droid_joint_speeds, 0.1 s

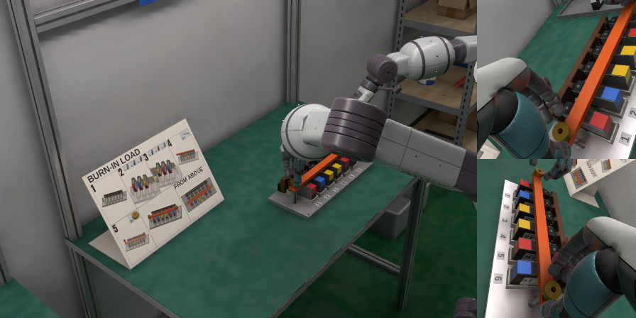R joints 147 85 -120 123 95 -50 -9, 595 -353 118, 0 -1 -100, 72 69 -1, 38, tips 21 28 153, 33 87 155, 9 87 154. L joints 153 26 -135 107 109 -20 8, 711 -32 117, -1 0 -100, -52 85 0, 38, tips 21 -29 153, 33 -87 154, 9 -87 154. Torso joints 401. Base. Camera 289 1453 1176, 32 -78 -54, -93 -36 -3

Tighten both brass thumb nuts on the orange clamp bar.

[-0.06, -0.08, 0.05, -0.14, 0.42, -0.07, -0.70, 0.68, 0.000, 0.000, 0.000, 0.000, 0.000, 0.000, 0.000, 0.000, 0.000, 0.40, -0.44, -0.57, 0.13, -0.54, 0.52, 1.30, 0.68, 0.000, 0.000, 0.000, 0.000, 0.000, 0.000, 0.000, 0.000, 0.000, -0.001, 0.000, 0.000, 0.00]
